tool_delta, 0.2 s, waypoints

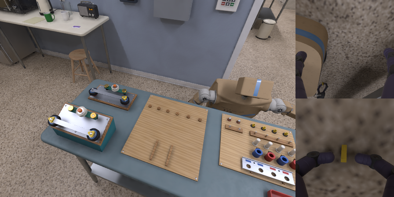R 311 1643 806, 0 100 0, 61 0 -79, 30, tips 0 -24 130, 0 23 130. L 1046 1338 654, -25 97 -3, 14 0 -99, 126, tips 0 75 146, 0 -74 147. Base. Camera 1653, 0 71 70, 100 0 0

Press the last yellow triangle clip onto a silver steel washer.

R500500507500500500501t500500501i500500500 L500500500 B500500500
